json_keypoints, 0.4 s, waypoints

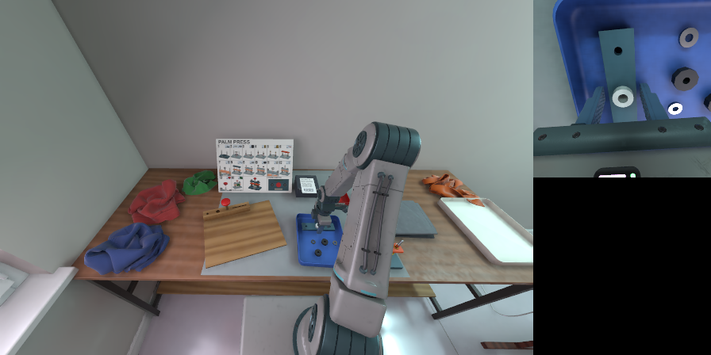R 480 -93 816, 0 0 -100, -100 1 0, 48. Base. Head 0 42. Camera 7 150 1554, 74 0 -67, 0 -100 0
{"arm": {"points": [480.4, -93.1, 935.9, 514.2, -93.3, 815.9, 446.5, -92.5, 815.9]}, "base": [0.0, 0.0, 0.000], "head": [0.002, 0.734]}

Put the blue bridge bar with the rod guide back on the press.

{"arm": {"points": [480.6, -92.7, 935.1, 490.2, -92.8, 815.1, 470.2, -92.6, 815.1]}, "base": [0.0, -0.1, 0.000]}
